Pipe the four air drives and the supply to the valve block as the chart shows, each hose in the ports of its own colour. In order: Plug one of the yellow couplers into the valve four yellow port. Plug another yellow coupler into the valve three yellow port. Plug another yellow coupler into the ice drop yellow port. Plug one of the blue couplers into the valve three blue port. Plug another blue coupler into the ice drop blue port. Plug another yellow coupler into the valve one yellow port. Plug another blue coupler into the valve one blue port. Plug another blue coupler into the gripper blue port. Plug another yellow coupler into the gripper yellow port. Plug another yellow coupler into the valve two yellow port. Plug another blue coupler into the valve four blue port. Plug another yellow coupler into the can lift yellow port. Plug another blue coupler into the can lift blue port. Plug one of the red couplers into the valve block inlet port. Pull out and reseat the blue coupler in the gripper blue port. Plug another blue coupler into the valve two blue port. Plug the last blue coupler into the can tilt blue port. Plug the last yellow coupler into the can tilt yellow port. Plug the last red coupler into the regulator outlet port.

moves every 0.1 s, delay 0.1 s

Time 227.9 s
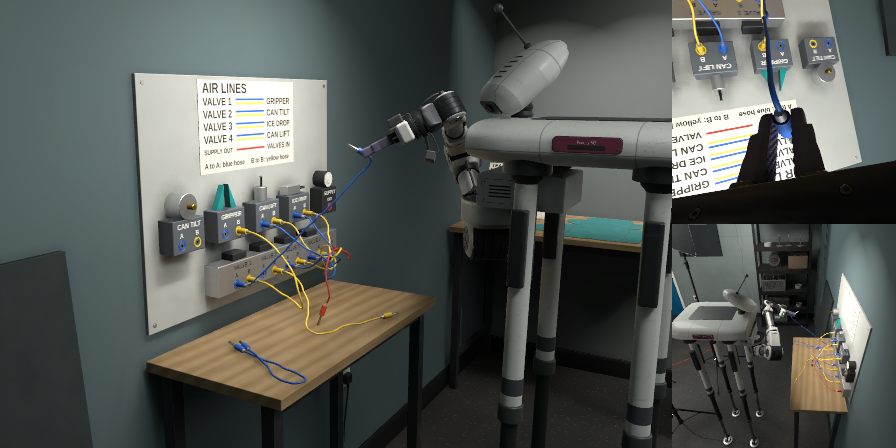C511 R511535661413548511488500401014e586542735

R492495482499494501500
R493496483500495500500
R494497486500496500500
R497498491
R499498496
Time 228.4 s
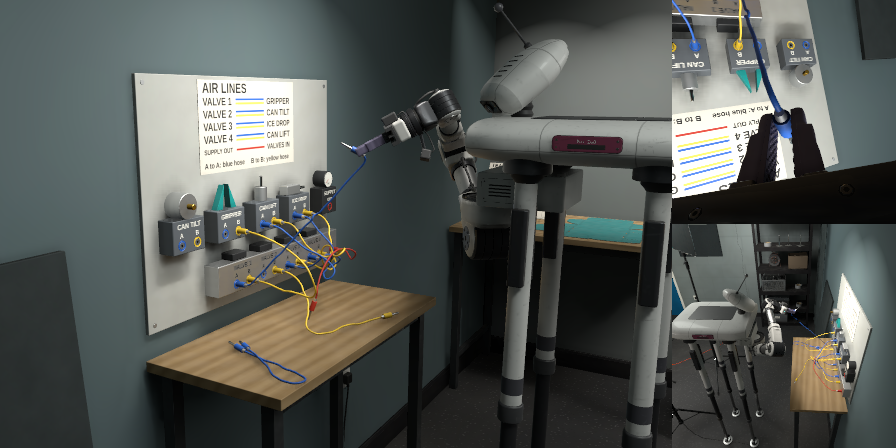C511 R507534654412547503497501400014e581539733

hold
hold
hold
hold
hold
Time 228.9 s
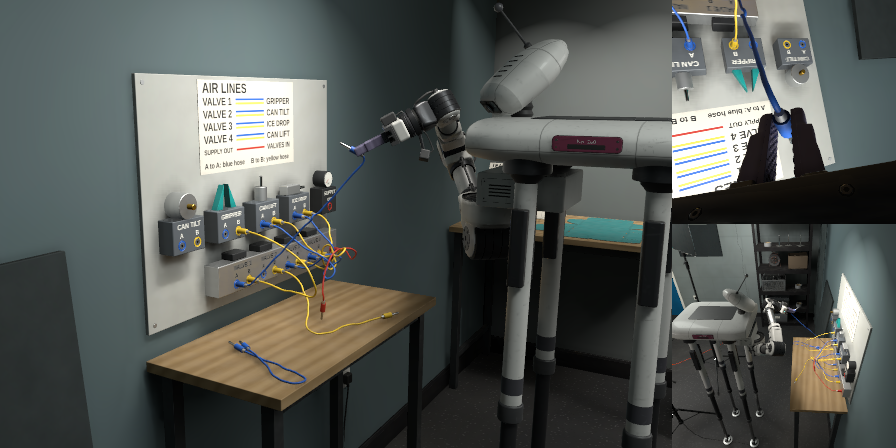C511 R507534653412547503497500400014e581539733

R500499499
R496503499500501498500e487502500
R489509500499502497500e477504498
R476519501499505494500e466504496
R465529503499508491500e459503492
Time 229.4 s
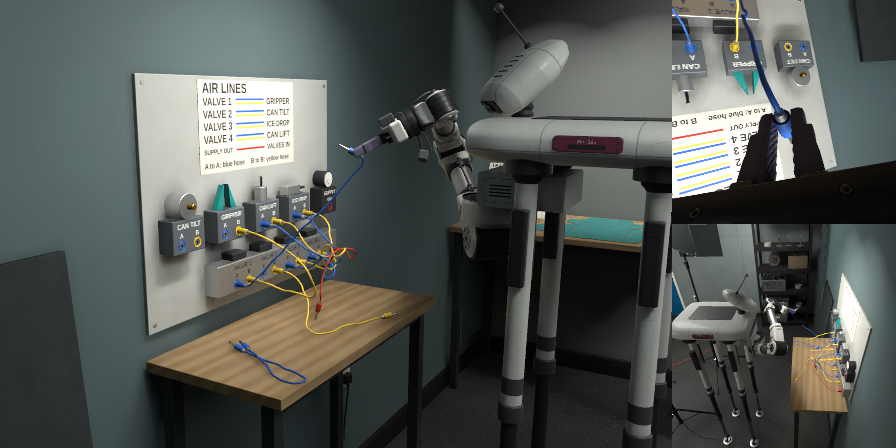C511 R505535653412548503496500400014e577540733

R456537503499510488500e451505488
R452541504498512487500e453506486
R451543504498512488500e451512485
R452543504498512488500e457511485
R452544504497512488500e463508484
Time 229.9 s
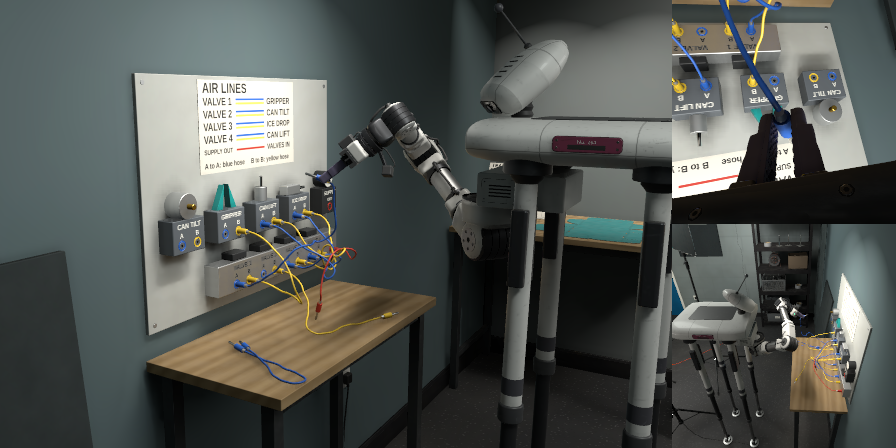C511 R484553655425564516479500402014e555543727

R453545505496512489500
R455547505496513491500
R457548506496513491500
R458545508497512492500e472515486
R460541511497510494500e477516489
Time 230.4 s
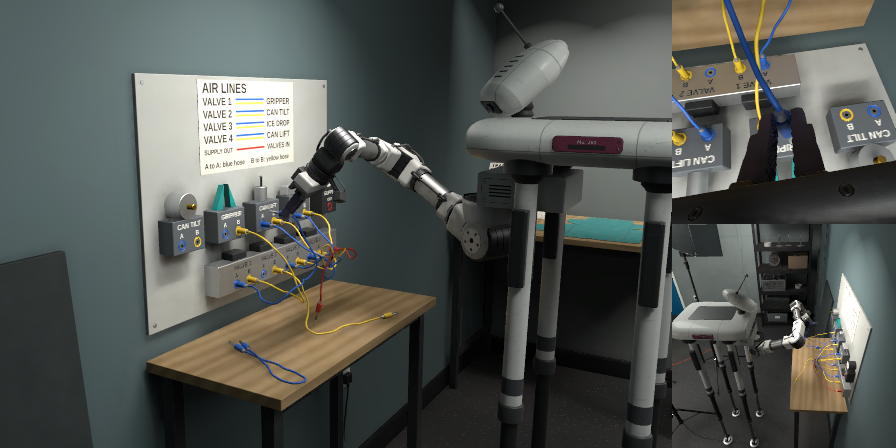C511 R461576657443578526459500409014e538548720

R461532514498507496500e481516492
R463524516498505498500e485515494
R469514515e490510496
R479508511
R489502506500500500500
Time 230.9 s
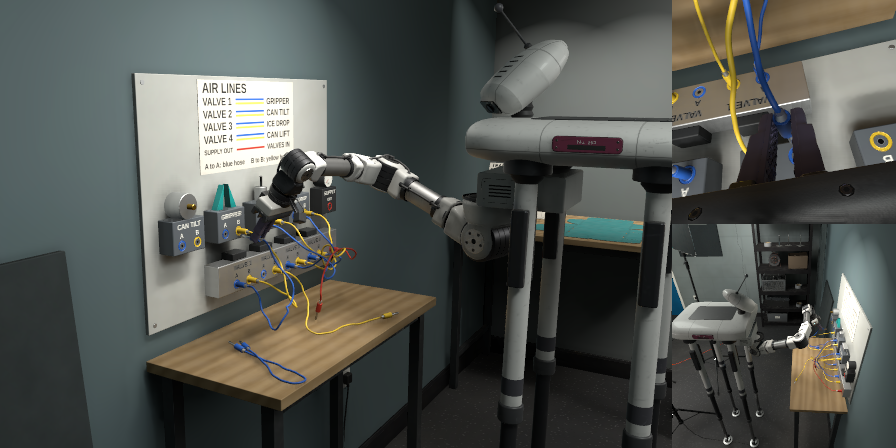C511 R443591664452583529448500415014e529555715

hold
hold
hold
R494497504
R488496508
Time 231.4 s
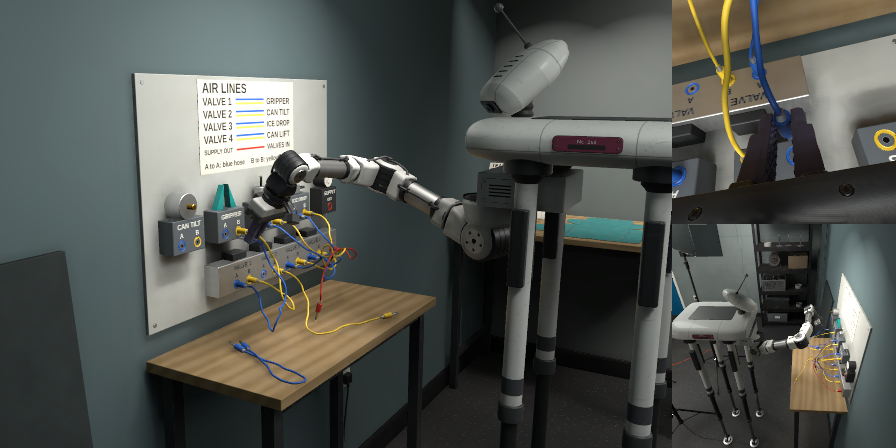C511 R440591666452583529448500415014e528556715

R486497510
R488499508500499500500
R490499506
R492500505
R492500505
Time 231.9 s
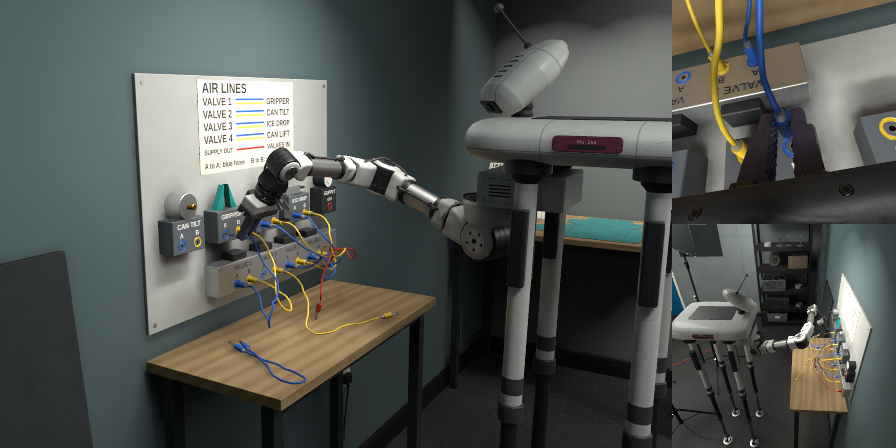C511 R434590670452583529449500414014e527557714

R491500505
R489499506e498499497
R489500507e498499497
R492500504
R496500502
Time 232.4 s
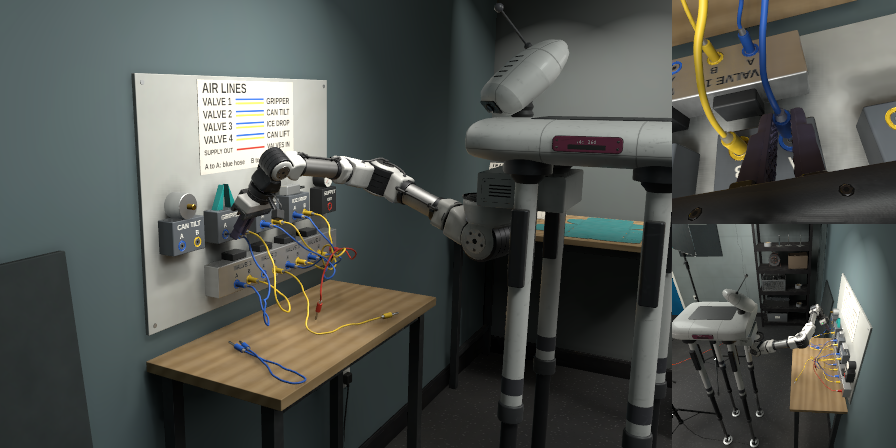C511 R430590672452583529449500414014e526557713

hold
hold
hold
R495500503
R490500505
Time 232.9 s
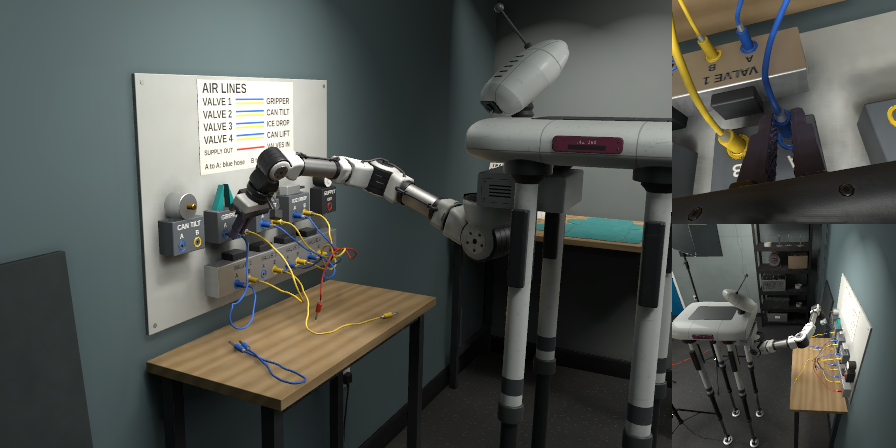C511 R429590673452583529449500414014e525558713

R488500507
R486500507500500501500
R488501507
hold
hold
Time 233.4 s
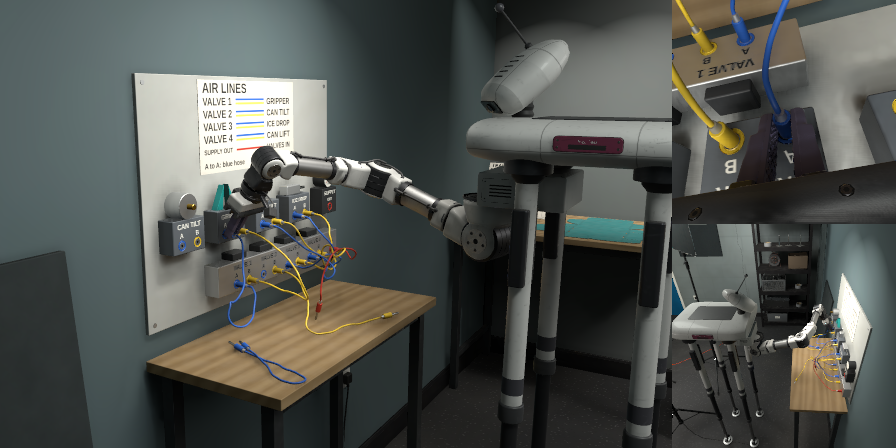C511 R426590675453584529448500415014e524559711

R498500501
R501500499500500501513
hold
hold
hold
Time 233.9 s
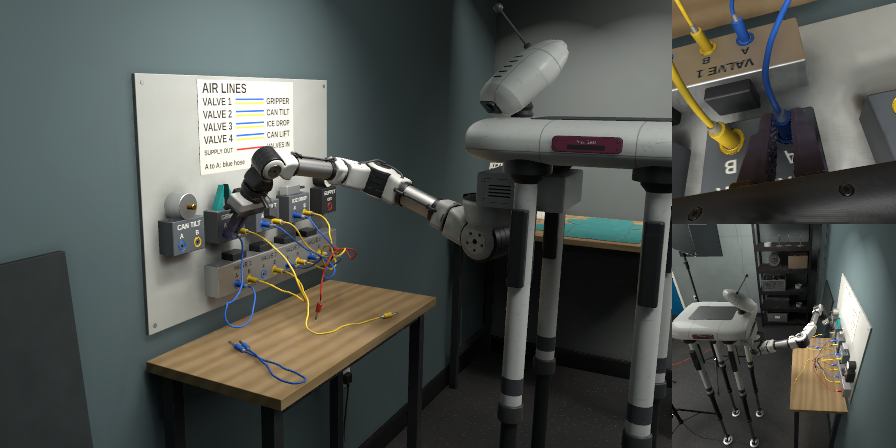C511 R426590675453583529448500415018e524559712

hold
R500500500
hold
hold
hold
hold
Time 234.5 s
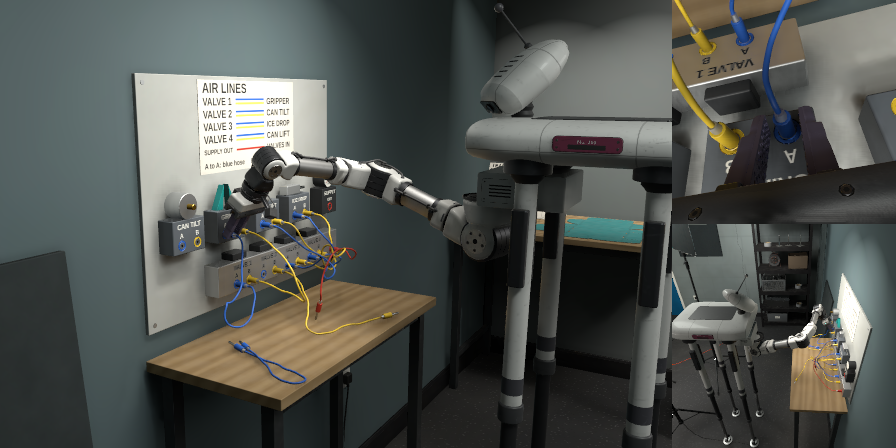C511 R426590675453583529448500414027e524559712

R504495498
R509488495e505490500
R519478489
R526473484
R529475483
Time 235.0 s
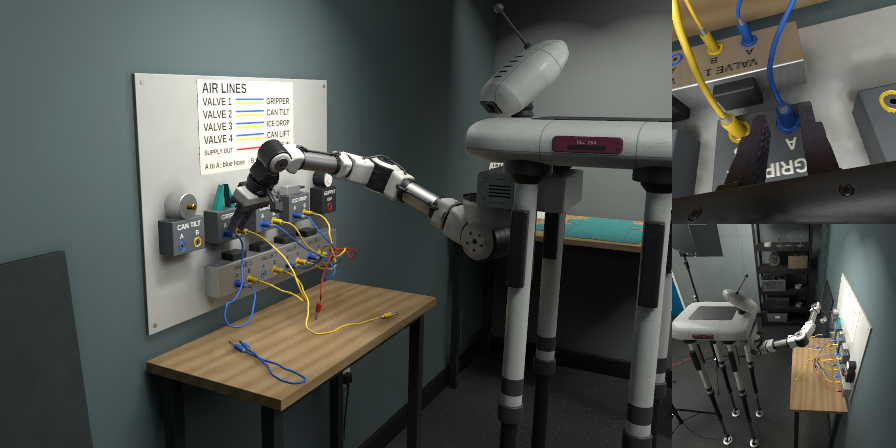C511 R431584671452583528448500414027e526555712

R523483487
R506496496500500500500e503494500
R491506504
R489509504501501500500
R497505495501502501500
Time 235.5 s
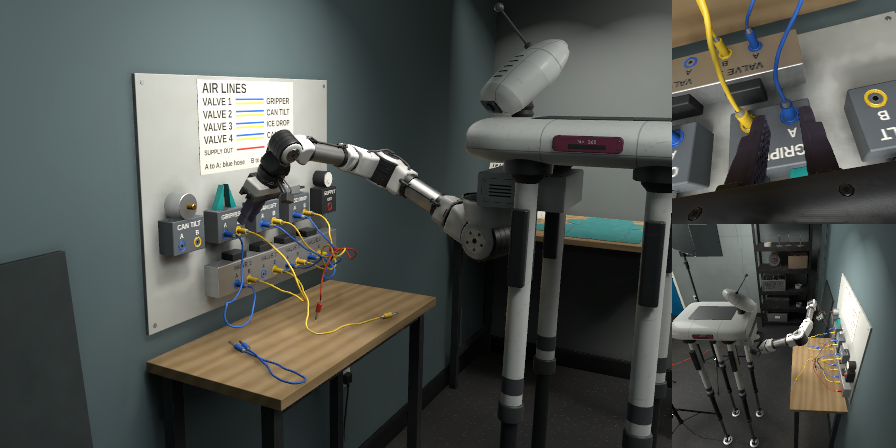C511 R436580669452583529448500414027e528551712

R511499482501504502500
R522498472501506502500
R524511465501510502500e491493483
R518527461502513502500
R510543463503515502500
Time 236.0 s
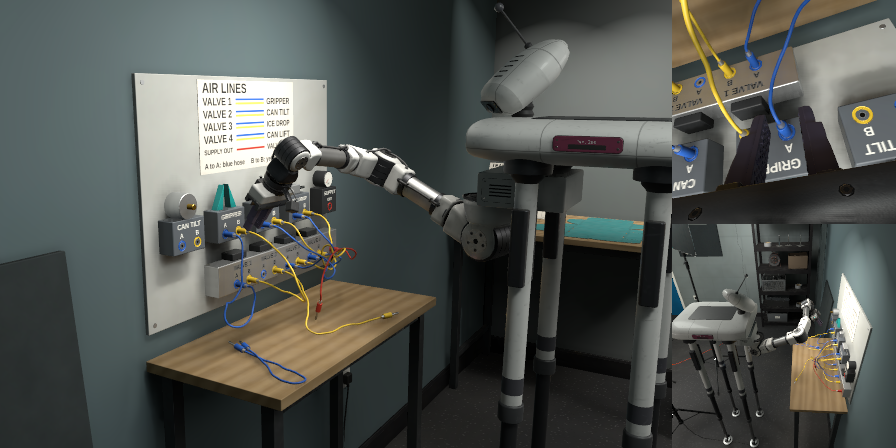C511 R443583657453581535439499421027e525550708

R504550468503515503500e473515470
R500555477502514503500e475520474
R498555484501511502500e479524480
R497555490501508501500e482527485
R496554495501506501500e486527489
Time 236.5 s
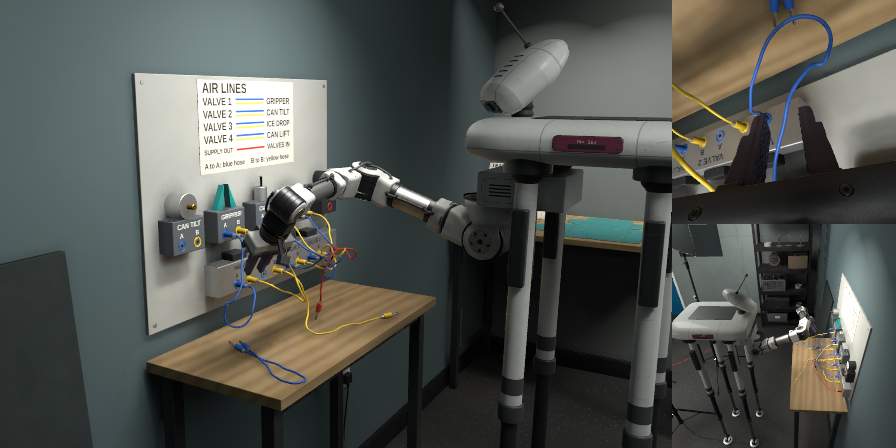C511 R444609644460578549422500437027e513557695

R496553499501505501500e488528492
R495552502500504500500e490527494
R495550503500504500500e492527496
R495546503500503500500e493525495
R497536502500502500500e495520496
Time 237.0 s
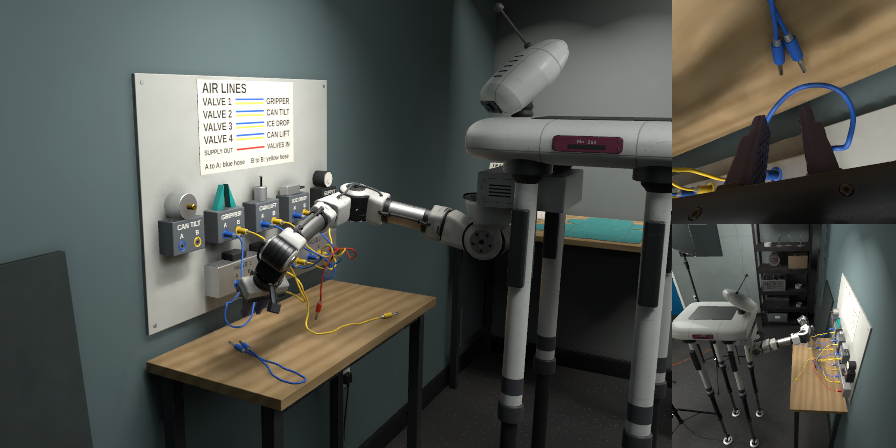C511 R442635644464577553417500444027e507571690

R498524502500502500500e497512497
R499511501
hold
R500500500
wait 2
R497503505500501500500
R493506511500502500494
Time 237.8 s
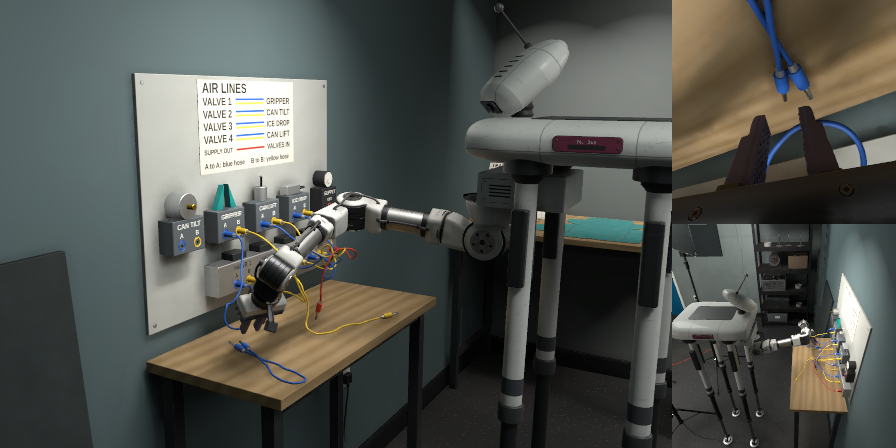C511 R441643645465577554416500446027e506577689

R487512520500504500500
R484517526500505501492
R486522524500505501500
R490523517500504500500e499512500
R495520507e499508498
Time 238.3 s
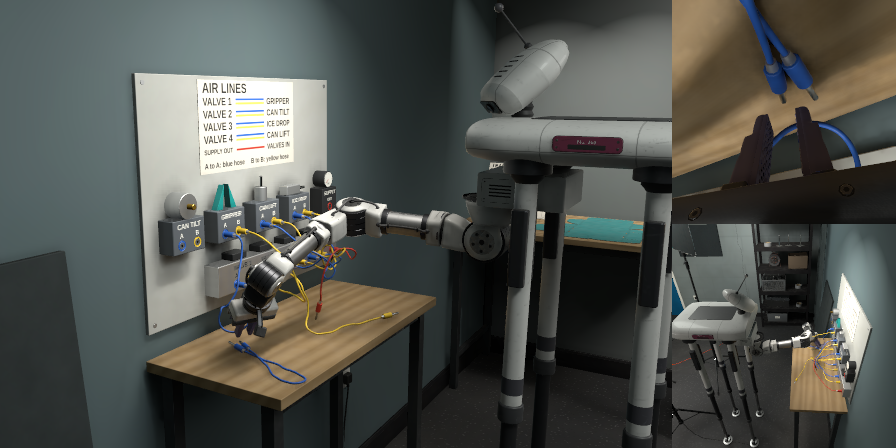C511 R435650654468577556413500451019e506582691

R498516502500500500523
R500509500
hold
hold
hold
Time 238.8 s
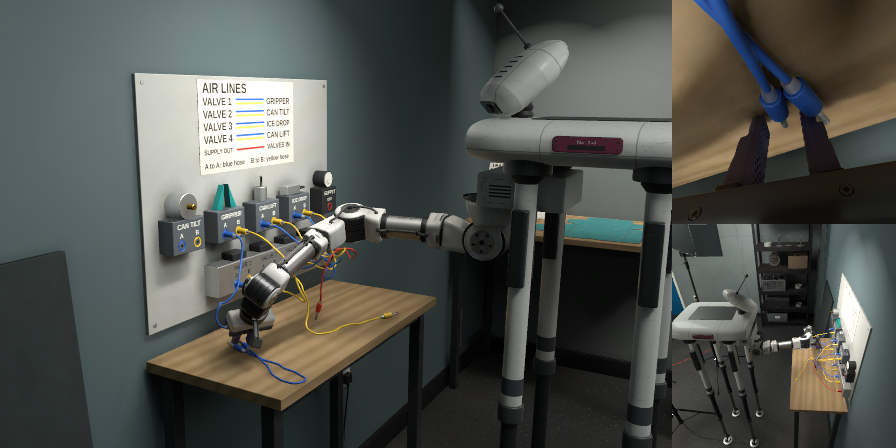C511 R434657656469577557412500453036e506585690

hold
R501500498500500500484
R504501492
R508501484500500500480
R511502479
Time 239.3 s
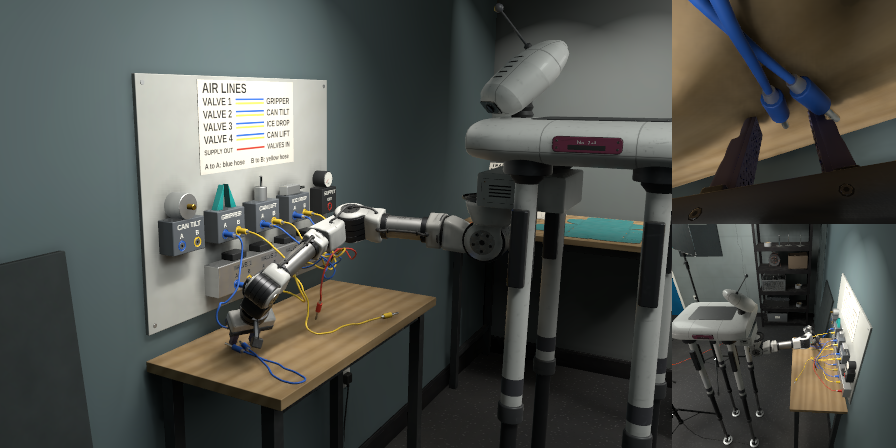C511 R434657655469576557412500453041e506585690

R512502479
R508503486499500500478
hold
R501503498500500499500
hold
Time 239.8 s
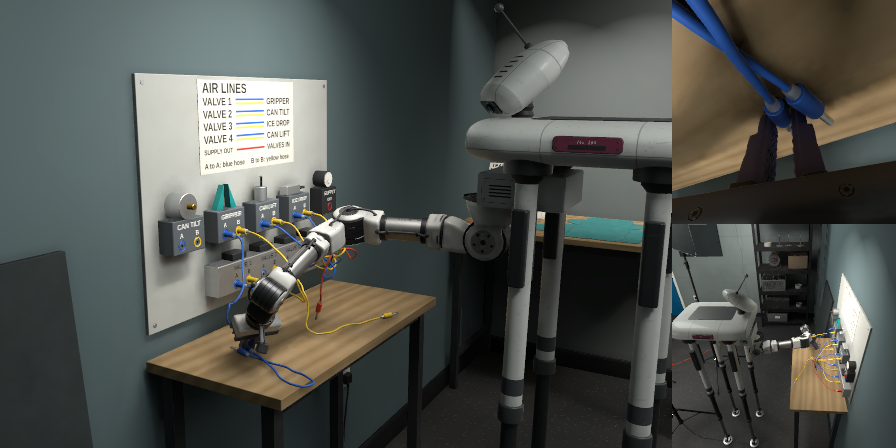C511 R438657648469576557412499453014e504586687

hold
hold
R502499499
R504496500e501492502
R508494504e503493508
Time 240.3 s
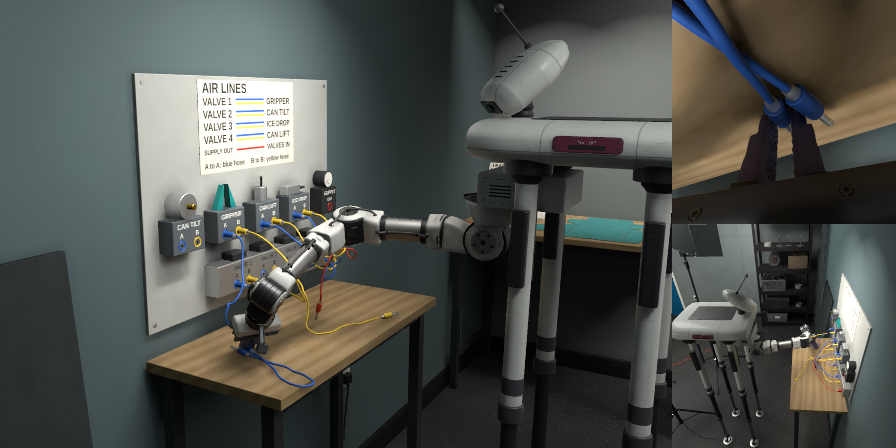C511 R438657648469576557412500453014e504586687

R512495507e504495511
R512500507e505497512
R509504505500500500512
R505503503
hold
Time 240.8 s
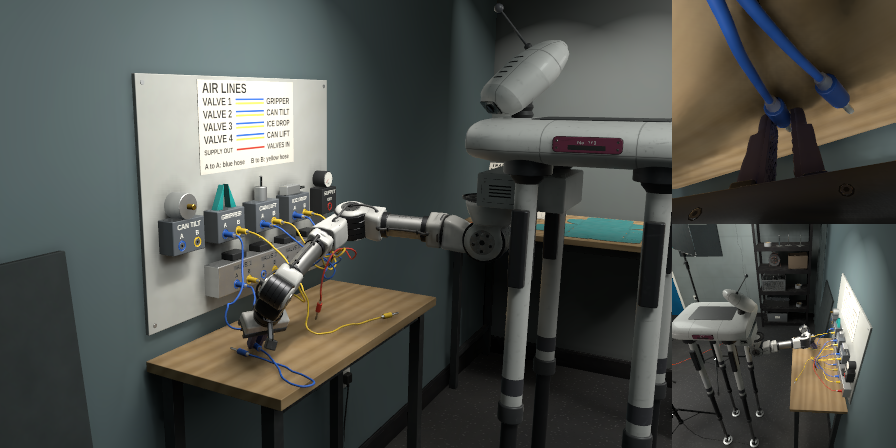C511 R443656650469577556412500452014e506584691

hold
hold
hold
R500501499
R504503492
R508504486500500500475
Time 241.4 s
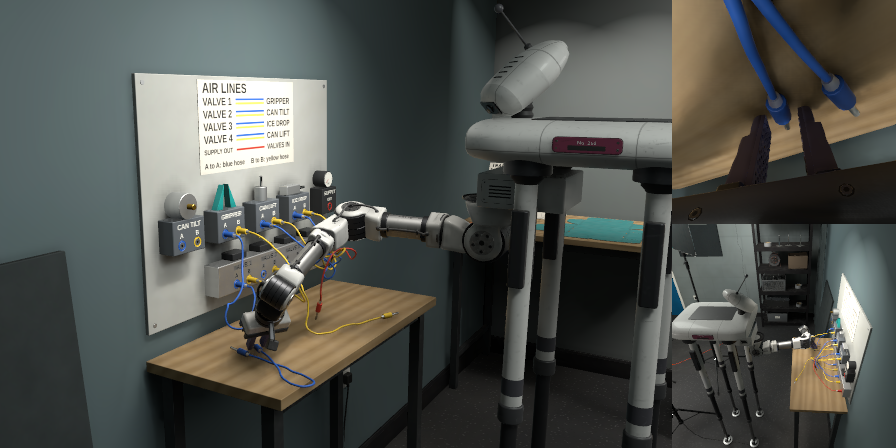C511 R444656651469577557412500453026e506584691

R507503487
hold
hold
hold
hold
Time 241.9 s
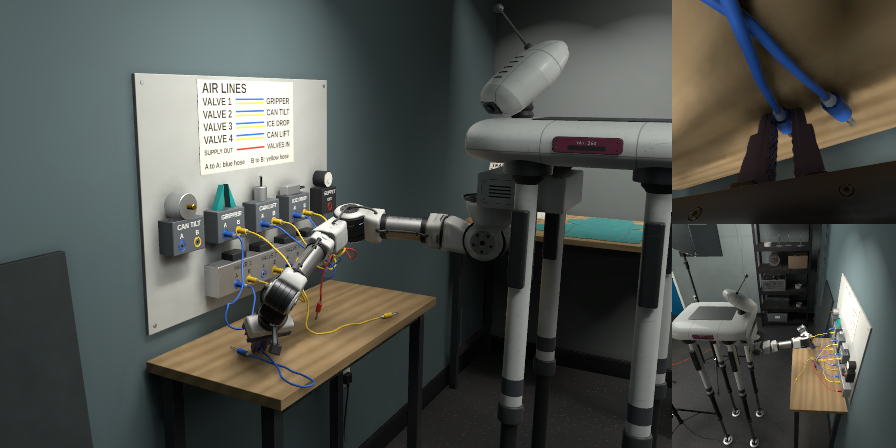C511 R446657647469576557412499453013e505585689

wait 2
R502495499500499499500
R504485498500497499500
R507465498500495500500e505477509
R510450497500493500500e508467512
R511439498500491500500e512462516
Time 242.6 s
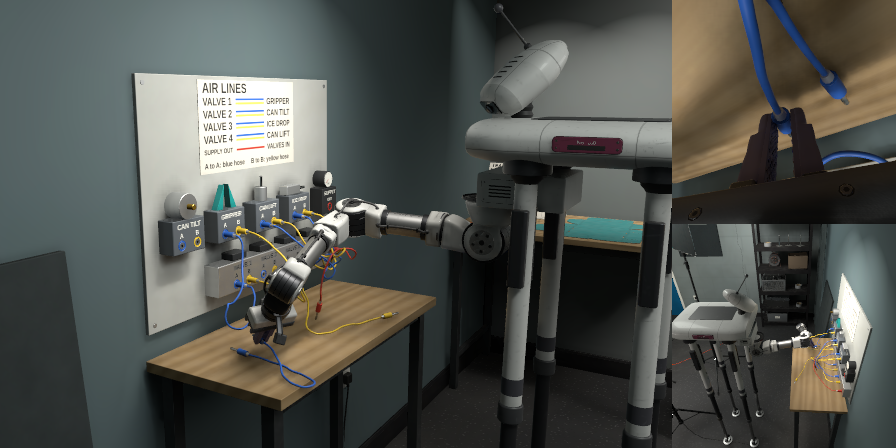C511 R448648646467577555414500448013e506581691

R512436499500490500500e514463515
R511433501500491500500e517461516
R510432503500491500500e519462515
R509433505501491500500e521464515
R509434507501490500500e523466516
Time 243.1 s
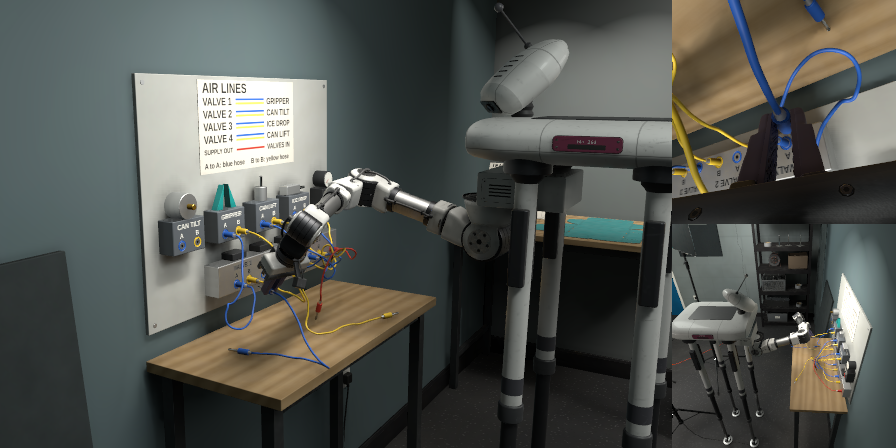C511 R453615646458577548424499435013e514562698

R512435512500490500500e527469519
R515437518500490499500e532473525
R521447530500490499500e539480534
R526457540500490500500e545488541
R530473550500491500500e551501549
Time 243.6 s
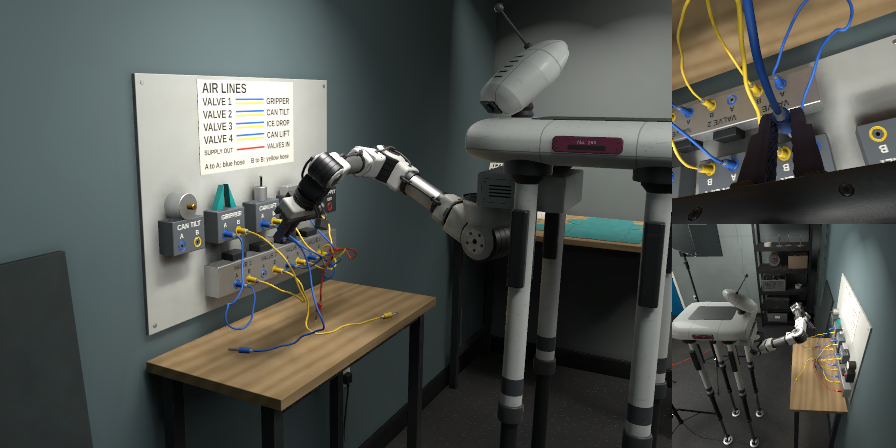C511 R461585655450577540437500422013e528548710

R533487555500493500500e555511550
R533505557500494499500e556523549
R530519554500495500500e555529543
R522538544500496500500e545536535
R513552532e532535525
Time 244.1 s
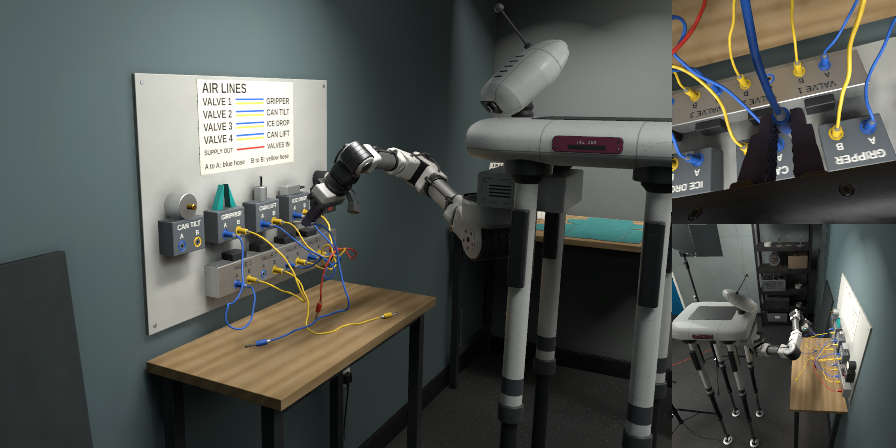C511 R477584681445576533447499415013e555554734

R503562521e517535517
R495564516e507534511
R484562514500500500500e499531507
R475556516501500501500e494528504
R466544519e490523501
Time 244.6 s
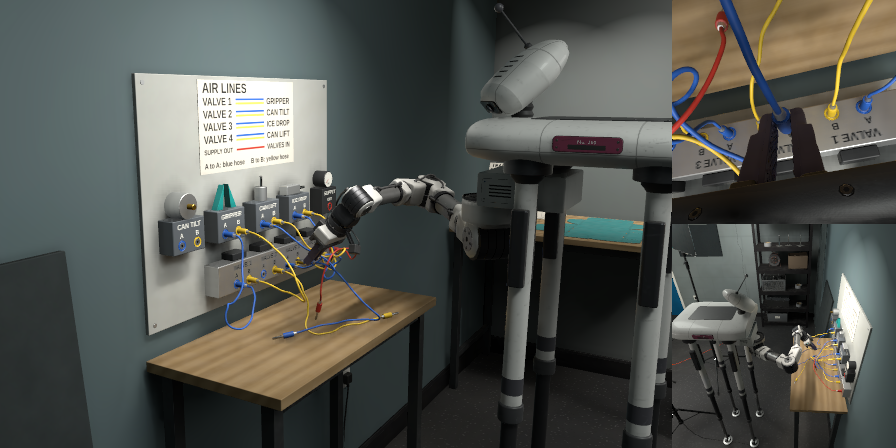C511 R475615692444576533448500414013e564572743

R464532519e488520499
R469519517e491512499
R478510512
R488503506
hold
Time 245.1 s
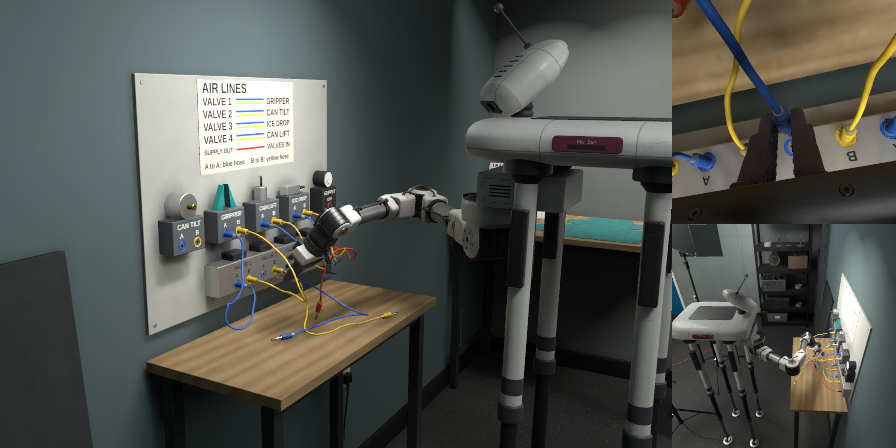C511 R461627700444576534448500414013e559580742

hold
hold
R494497506
R488496512
R486497513
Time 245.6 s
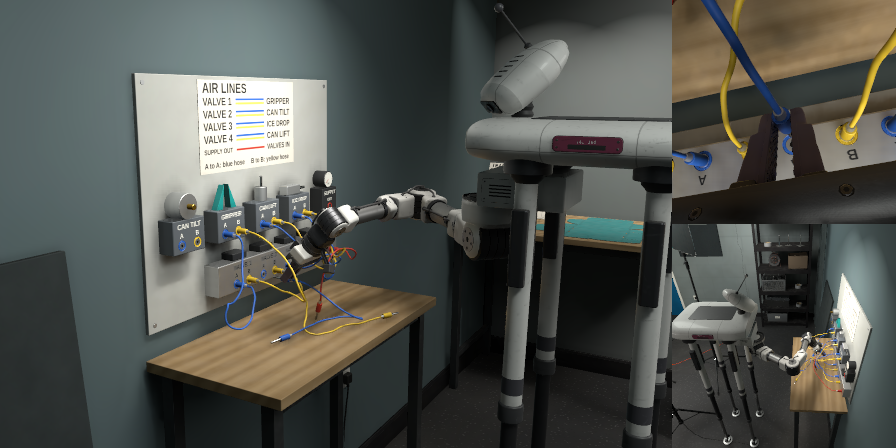C511 R459626701444575534448500415013e559580742

R488499509
R490500506
R492500504
R492500505e498496499
R491500505
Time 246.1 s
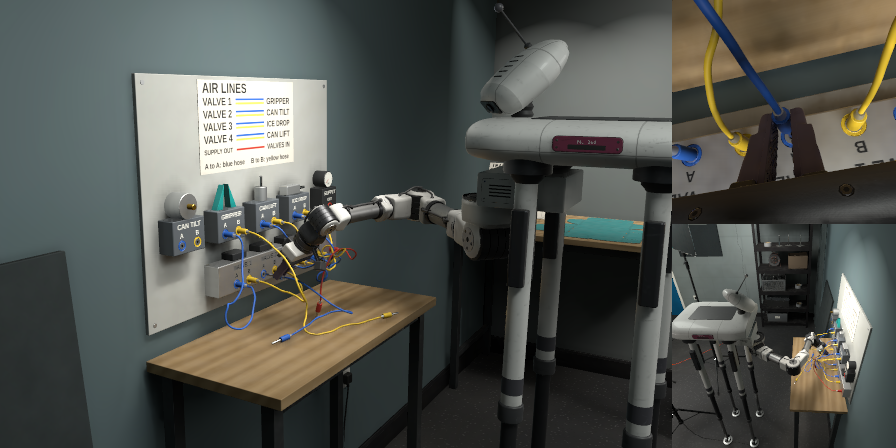C511 R453626705444575534448500415013e557581742

R489499507
R489500506
R492499505
hold
hold
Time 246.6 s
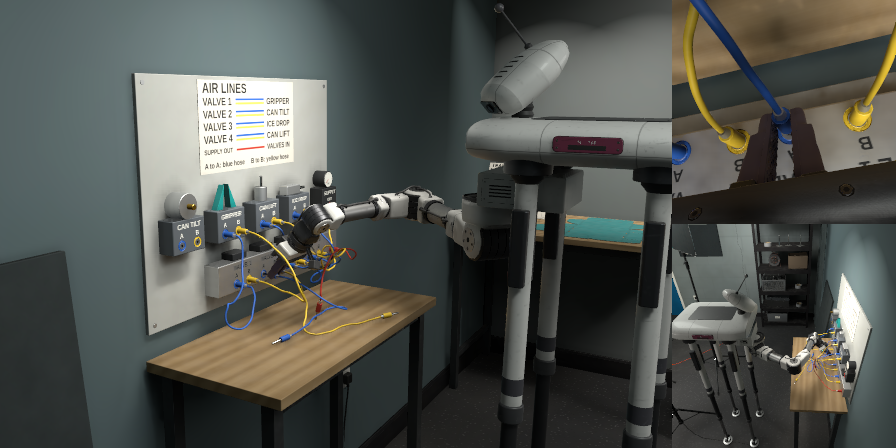C511 R449626708444576534448500415013e555580741

hold
hold
hold
R495500503
R491500505
R488499507
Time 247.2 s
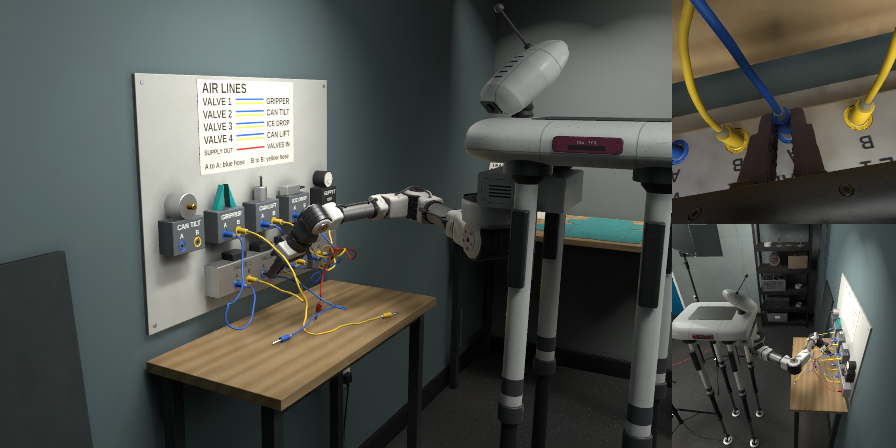C511 R448626708444576534448500415013e555581741

R487500508
R488500507500499501500
hold
hold
hold
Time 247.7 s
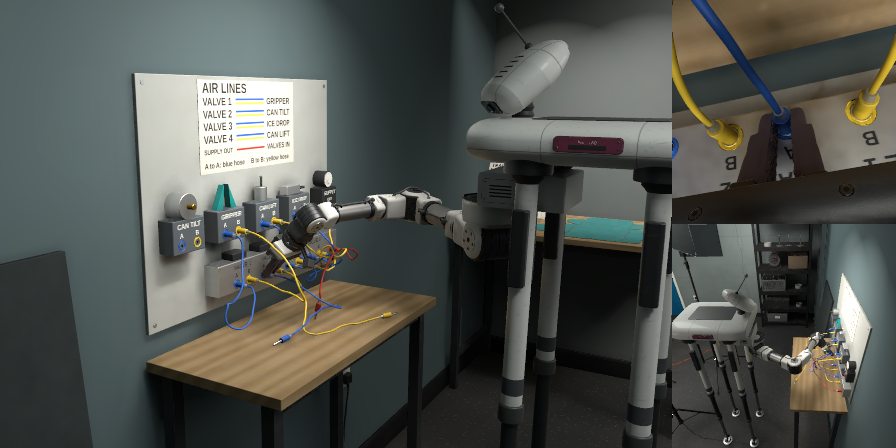C511 R446626710444576533448500414013e553581740

R498500501
R501500499500500501514
hold
hold
R501500499
hold
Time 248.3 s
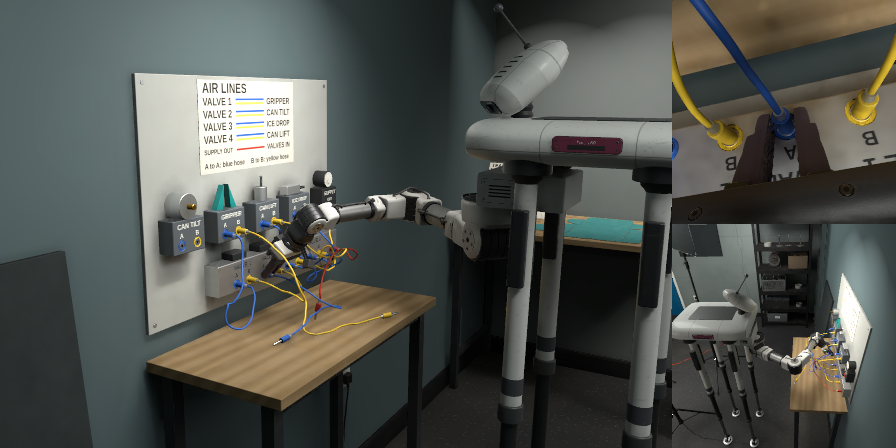C511 R446626710444576534448499414026e554582740

hold
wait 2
R506497497e503495501
R513493493e505491501
R523485486e510489503
R532479481e514488504
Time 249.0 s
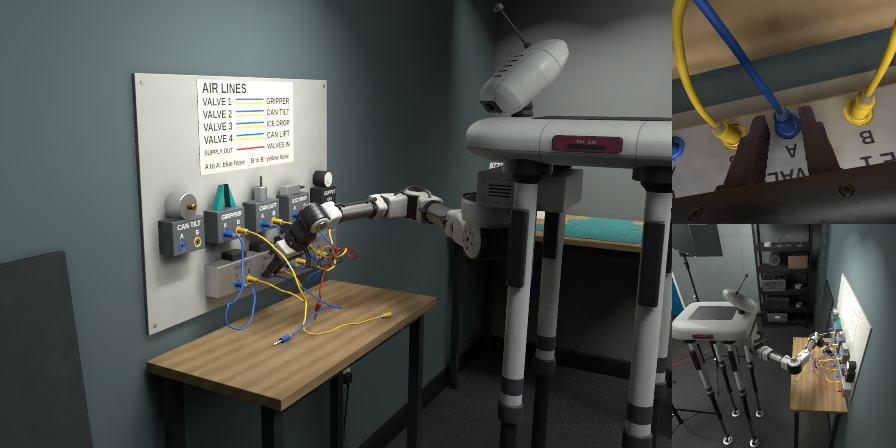C511 R448625708444575534448500414027e555580741

R538473478e517482504
R537471479500500500503
R528477484
R515487491500500499509
R497503502
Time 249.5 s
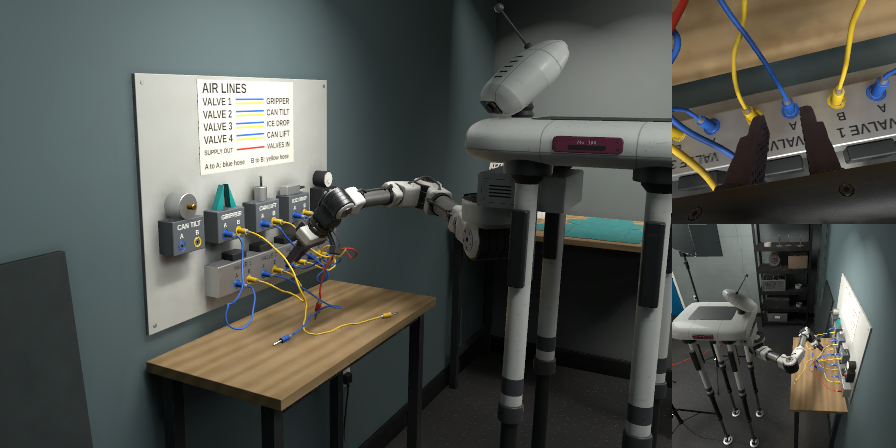C511 R465613699443575533449499414030e562573742

R484514509500500498504
R486515508499499498500
R497506501499498498500
R515493490498497498500e507494501
R529484480498495497500e513488502
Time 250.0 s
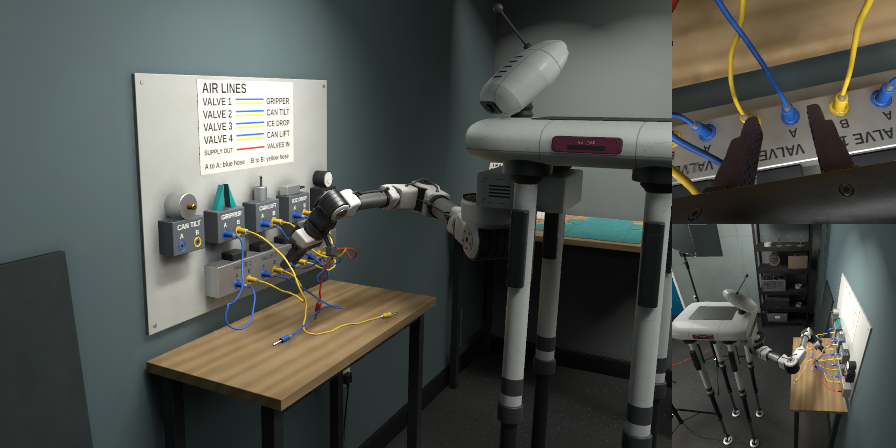C511 R461616700445577532450500414040e561575742

R539486470498487496500e521492505
R541495465498478495500e526502507
R535508465499472495500
R527519467499469496500
R515531469499467498500
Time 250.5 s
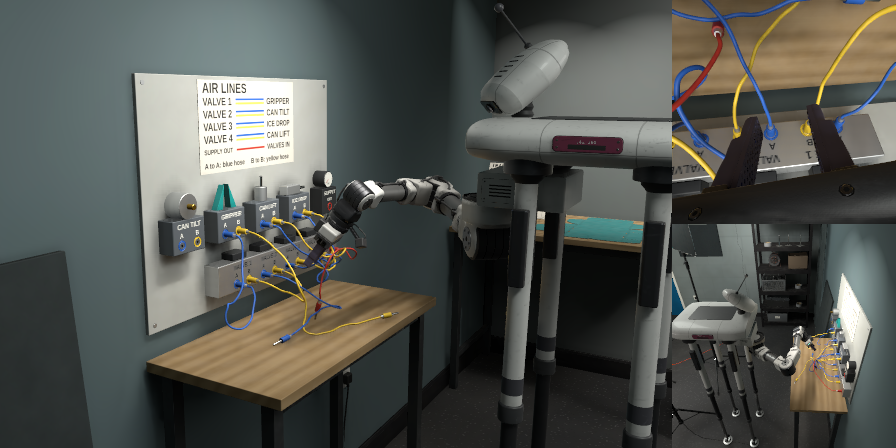C511 R478612686444581515474500403040e571574745

R505539471499468500500e512535505
R494546472499469502500
R484549474499472503500
R474545477499478504500
R468536482499485504500e477525493
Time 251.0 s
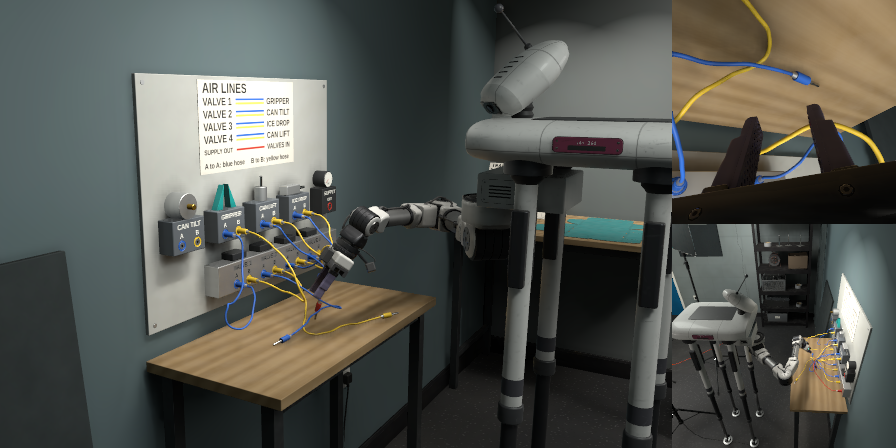C511 R479632672444581484527500404040e574592747

R471523488499492502500e478513494
R479513493499497501500
R489505497
hold
hold
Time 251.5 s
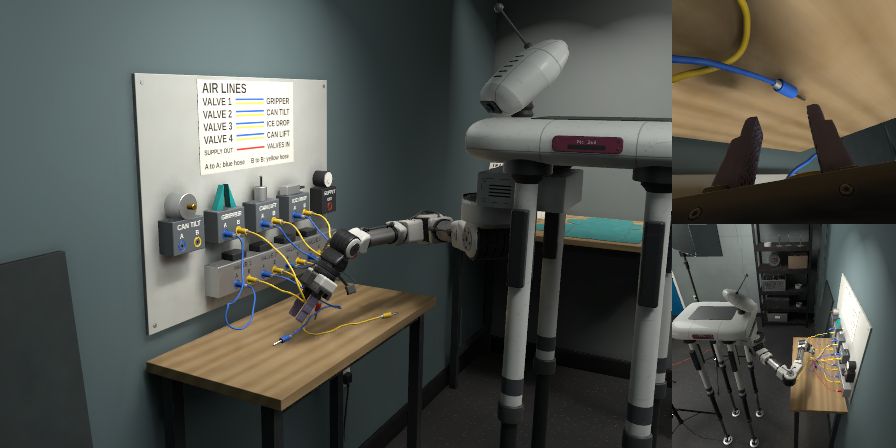C511 R468643667444579475541500409040e566600744

hold
hold
R496504498501500499500
R492508495501501498500
R487516491502503496500
R483521489502504495500
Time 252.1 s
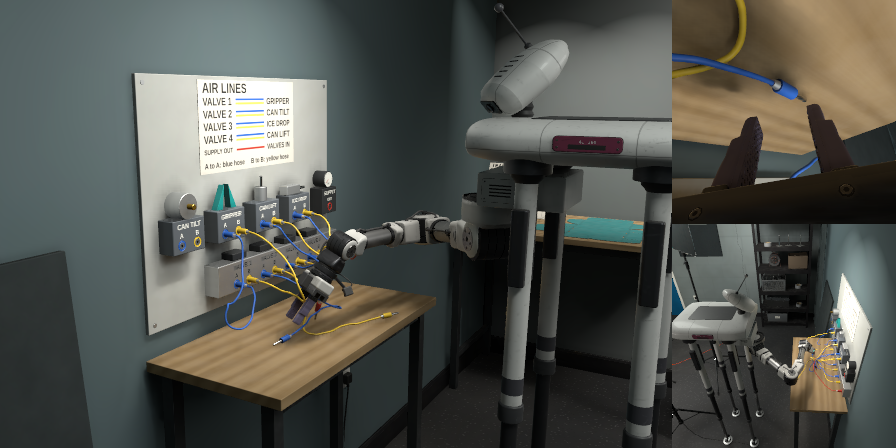C511 R465645665445580476540500408040e563600743

R486524490502504495500
R492523495
R498519498501501499500e495506497
R501514500
R501507500
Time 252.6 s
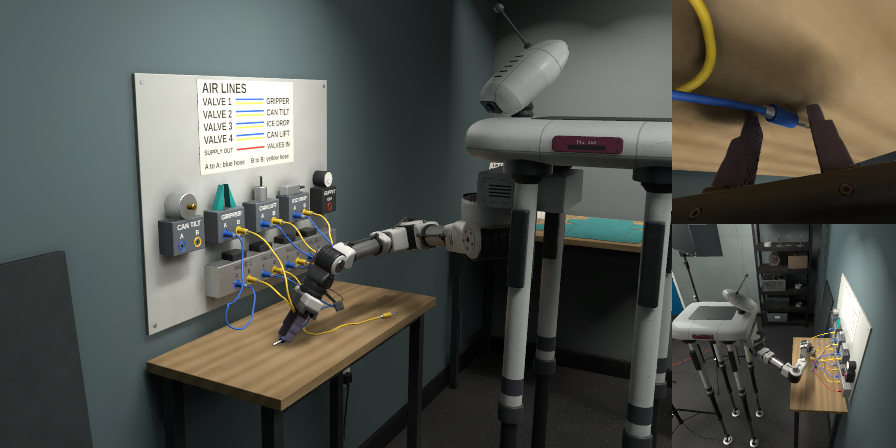C511 R461656662448584481535500407040e553604739

hold
hold
R500502500500500500460
hold
hold
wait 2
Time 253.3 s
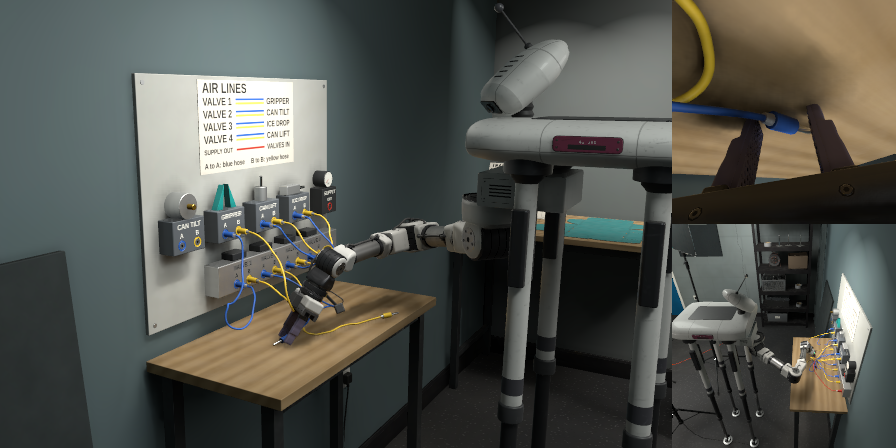C511 R461657662448583480536500407035e554604739

hold
hold
hold
hold
hold
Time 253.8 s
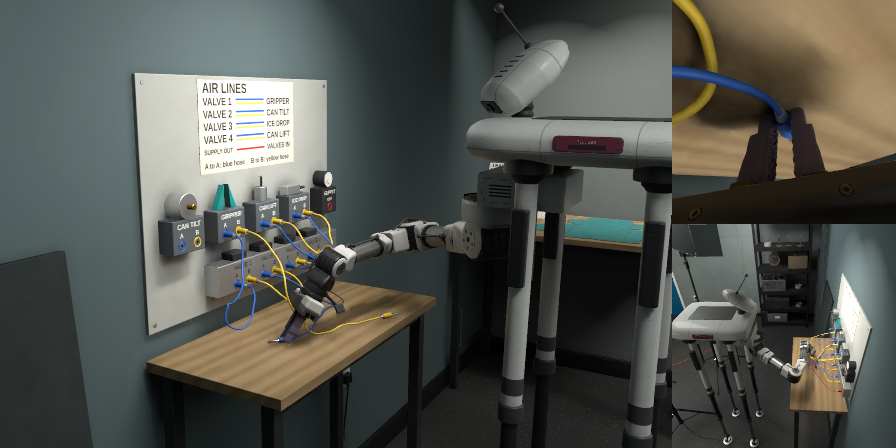C511 R461657662448583480536500407014e554604739

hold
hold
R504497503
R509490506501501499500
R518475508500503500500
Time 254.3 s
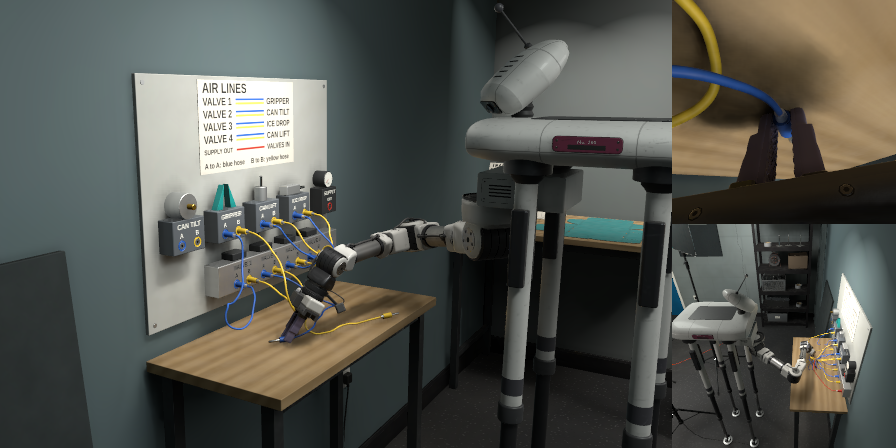C511 R462656662448583481535500406014e554604739

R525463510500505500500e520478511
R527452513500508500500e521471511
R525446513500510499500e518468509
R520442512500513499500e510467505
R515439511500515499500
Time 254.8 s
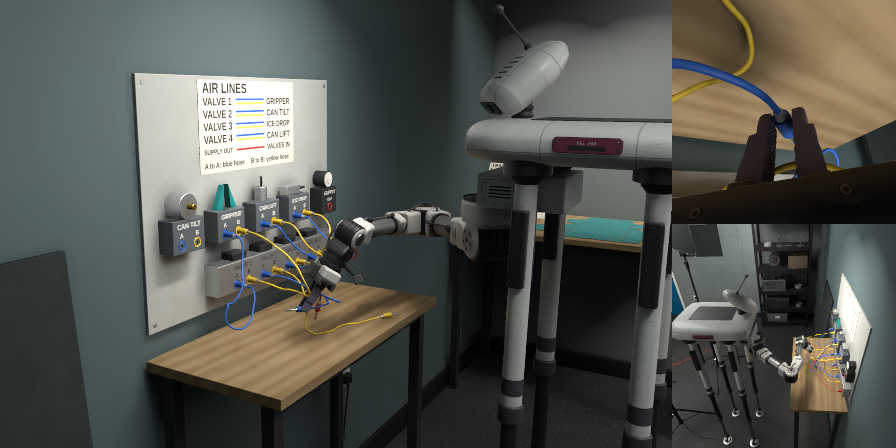C511 R474635668447584487524500403015e563594744

R509438508500517499500e496458497
R504437505500518499500e490454493
R497436499500518499500e481452487
R492437493500518500500e476452482
R486439487501517501500e470451475
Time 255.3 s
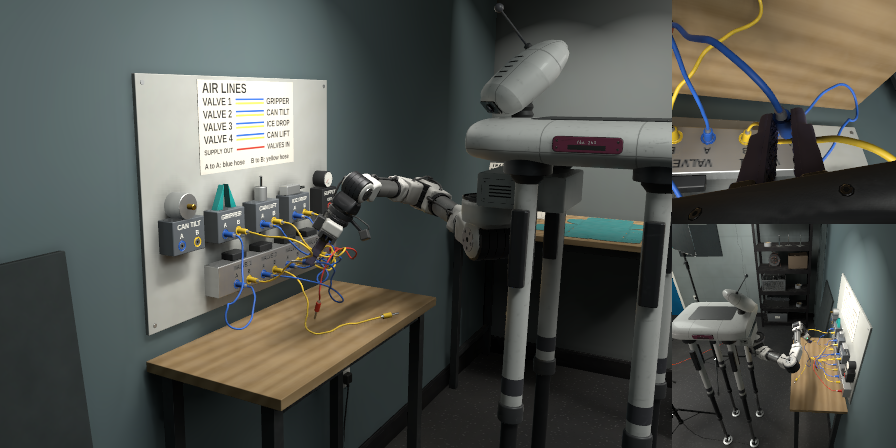C511 R476604670447584502495499400014e561573742

R482443482501517501500e467451469
R474450474500517501500
R468459466500516502500e449472455
R463474458501514502500e445483450
R460485454501512502500e449486446
